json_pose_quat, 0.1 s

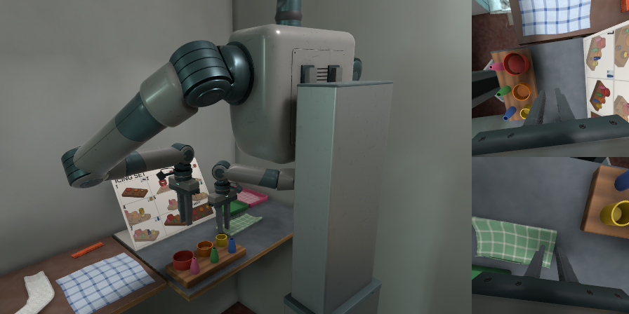R 495 -99 19, 0 0 -100, -14 99 0, 29. L 464 94 129, 0 0 -100, 99 13 0, 26. Base. Camera -494 591 658, 76 -59 -26, -61 -79 -2
{"right": {"position": [0.495, -0.099, 0.019], "rotation": [0.000, -0.069, 0.998, 0.000], "gripper": 0.029}, "left": {"position": [0.464, 0.094, 0.129], "rotation": [0.001, 0.661, 0.751, -0.001], "gripper": 0.026}, "base": [0.000, 0.000, 0.000]}

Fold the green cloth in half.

{"right": {"position": [0.497, -0.100, 0.010], "rotation": [0.002, -0.073, 0.997, 0.000]}}
